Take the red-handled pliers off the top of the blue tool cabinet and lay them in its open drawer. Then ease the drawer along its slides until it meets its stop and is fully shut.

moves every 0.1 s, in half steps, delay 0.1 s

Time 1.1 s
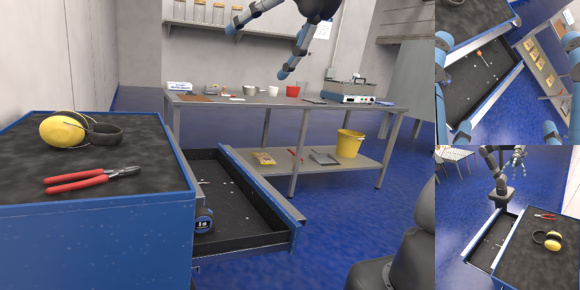C519 R525487381460555573586494551150t500414647i586500647m500586647r414500647e636476356

hold
R488508498499496502500t500506500i494500500m500494500r506500500
R467522493495490504500t500512500i489500500m500489500r511500500
R442540488492480509500i489500500m500489500r511500500
R424554484489470512500t500509499i490500499m500489499r510500499
R415562484485464514500t500506500i489500500m500489500r511500500
R412562485480460514500t500505500i489500500m500489500r511500500
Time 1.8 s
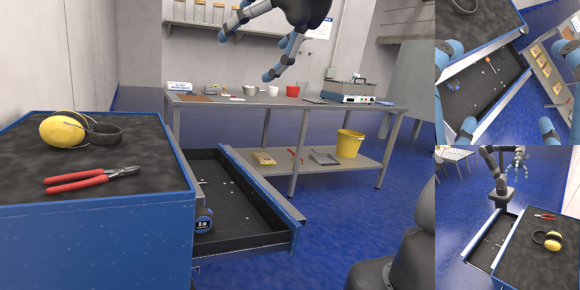C519 R517492379452556568581499559130t500427647i573500647m500573647r427500647e635476357

R415560484479458513500t500505500i489500500m500489500r511500500
R418558486477458512500t500507500i496500500m500496500r504500500
R421556485478456510500t500508500i496500500m500496500r504500500
R422554488476458509500t500501500
R423552486477456508500t500505500i484500499m500484499r516500499
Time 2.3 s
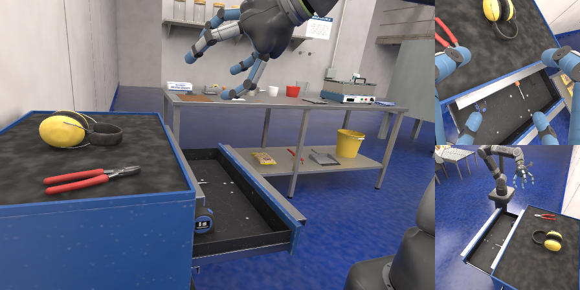C519 R499504375431559543561515578109t500436647i562500647m500561647r438500647e632477362

R424552489475458507500t500499500i498500500m500499500r502500500
R424552489475458504500t500503500i497500500m500498500r503500500
R424552489474458501500t500502500i506500500m500506500r494500500
R422552488475458500500i504500500m500504500r496500500
R422554488477458496500m500503500
